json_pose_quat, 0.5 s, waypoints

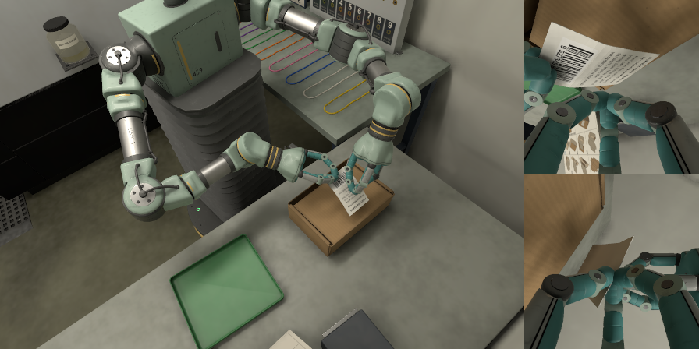R 578 12 170, 79 53 -32, 33 9 94, 0, tips 0 -5 145, 5 6 144, -4 5 145. L 649 20 177, 5 -47 -88, 45 80 -40, 0, tips 0 2 145, 5 -6 147, -5 -6 146. Base. Camera 859 -404 869, -49 34 -80, 68 72 -12
{"right": {"position": [0.578, 0.012, 0.170], "rotation": [0.246, 0.421, 0.695, 0.529], "gripper": 0.000, "thumb": [0.000, -0.005, 0.145], "index": [0.005, 0.006, 0.144], "middle": [-0.004, 0.005, 0.145]}, "left": {"position": [0.649, 0.020, 0.177], "rotation": [0.082, 0.218, 0.944, -0.233], "gripper": 0.000, "thumb": [0.000, 0.002, 0.145], "index": [0.005, -0.006, 0.147], "middle": [-0.005, -0.006, 0.146]}, "base": [0.000, 0.000, 0.000]}

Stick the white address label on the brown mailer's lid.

{"right": {"position": [0.577, 0.012, 0.136], "rotation": [0.241, 0.420, 0.699, 0.527], "gripper": 0.042, "thumb": [0.000, 0.025, 0.122], "index": [-0.026, -0.015, 0.110], "middle": [0.028, -0.017, 0.109]}, "left": {"position": [0.649, 0.019, 0.141], "gripper": 0.052, "thumb": [0.000, -0.028, 0.120], "index": [-0.034, 0.019, 0.104], "middle": [0.031, 0.018, 0.107]}}
